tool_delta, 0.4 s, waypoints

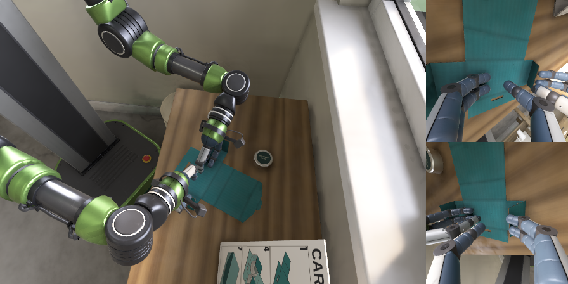R -62 583 181, 19 91 36, -44 41 -80, 38, tips 0 -29 145, 12 24 146, -12 28 147. L -22 614 258, -25 85 -46, -41 -52 -75, 22, tips 0 20 145, 12 -19 146, -12 -19 147. Base. Camera 1380, 0 88 48, 100 0 0

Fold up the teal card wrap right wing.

R499512484500500500505t500501500i500508501m500500500 L499491447512499500526t500509500i500488500m500484500 B500500500
